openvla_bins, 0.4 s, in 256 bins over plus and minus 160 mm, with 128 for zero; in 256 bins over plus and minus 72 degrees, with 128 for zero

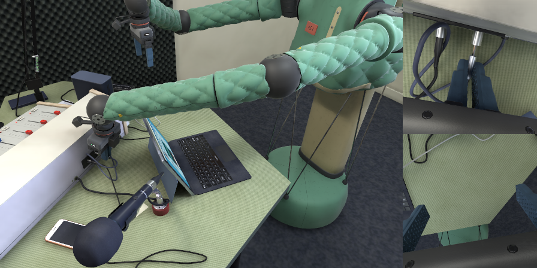R -220 -295 1141, 0 79 61, -50 -53 69, 110. L -323 71 1005, -18 68 71, 38 -62 69, 7. Camera 725, 0 -79 -61

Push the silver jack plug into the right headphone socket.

128 128 128 128 128 128 255 127 127 128 127 128 128 0
